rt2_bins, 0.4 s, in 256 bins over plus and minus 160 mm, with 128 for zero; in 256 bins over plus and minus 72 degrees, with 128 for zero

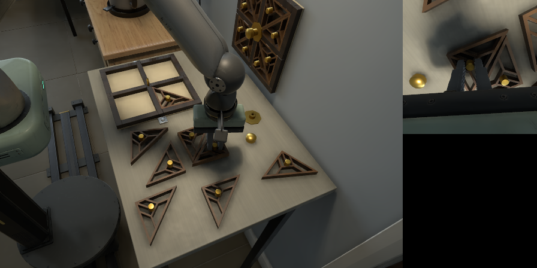R 517 -258 848, 0 0 -100, -94 34 0, 15. Camera 309 -608 1403, 27 56 -79, 92 -39 4

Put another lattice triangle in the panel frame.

0 128 128 133 128 128 128 255
